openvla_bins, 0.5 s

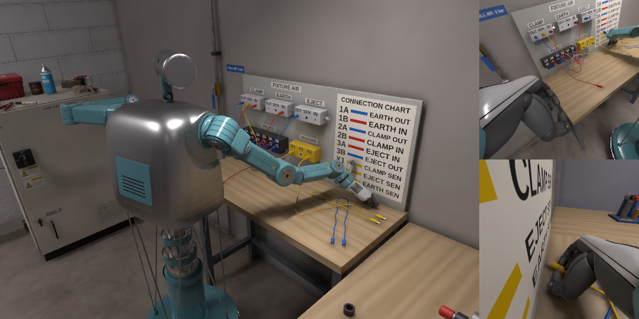R 563 192 1426, 59 63 51, 36 36 -86, 5, tips 18 31 106, 19 59 108, 6 44 74. L -387 -122 1692, 27 96 3, -87 25 -43, 8, tips 18 -30 107, 18 -63 108, 6 -43 74. Base. Camera 790, -6 -91 -41

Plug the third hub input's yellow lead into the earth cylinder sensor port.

128 128 128 128 128 128 0 128 134 126 129 122 126 128 128 123 128 128 128 128 128 128 22 128 128 128 128 128 128 128 128 128 128 128 128
